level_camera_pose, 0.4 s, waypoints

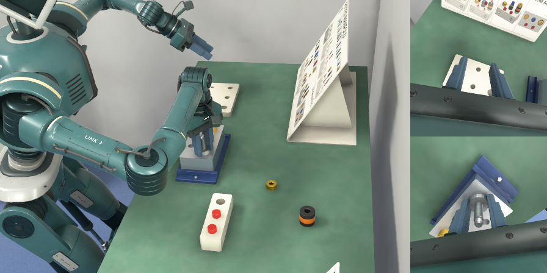R -71 863 1166, 1 100 0, -75 1 -66, 29. L -51 769 1537, 76 65 -5, -7 0 -100, 38. Base. Camera 1799, -5 58 82, 100 8 0
R482716542501600500425501434029 L487692634576565495493500400038 B500500500

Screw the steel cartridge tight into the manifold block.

R482716542500600500400500505017
